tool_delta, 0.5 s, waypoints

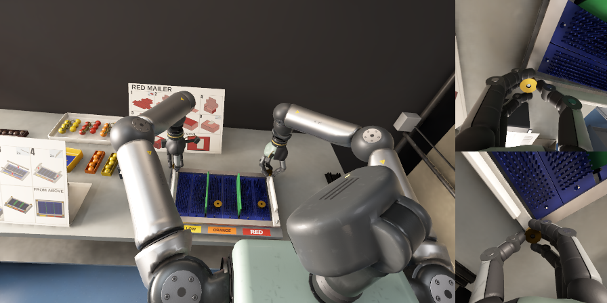R 266 762 714, 0 100 -8, -88 4 48, 23, tips 0 -18 145, 23 5 144, 0 22 148, -23 5 143. L -129 764 708, 0 100 -9, 27 -9 -96, 22, tips 0 16 144, 23 -3 142, 0 -24 148, -23 -3 142. Base. Camera 806, 7 68 73, 99 -11 0

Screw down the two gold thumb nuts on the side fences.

R501500496500500499504t500498500i500502500m500503500r500502500 L500500492500500501503t500501500i500498500m500499500r500498500 B500500500
